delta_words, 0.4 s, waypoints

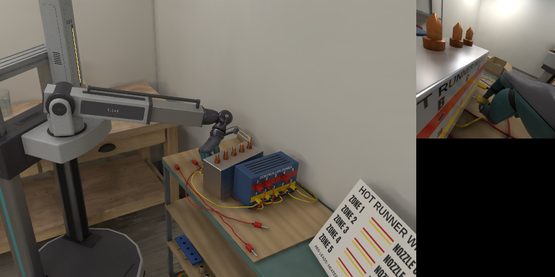R 30 972 1507, 12 91 -39, -75 -18 -64, 0, tips 16 41 120, 16 63 122, 7 32 70, -8 29 64, -17 31 56. Base. Camera 1884, 1 48 88, 100 -1 0

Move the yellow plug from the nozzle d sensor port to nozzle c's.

R right 22 away 19 tipaway 0 open 1t505536476i509457477m500500499r500500499l500500501 B500500500
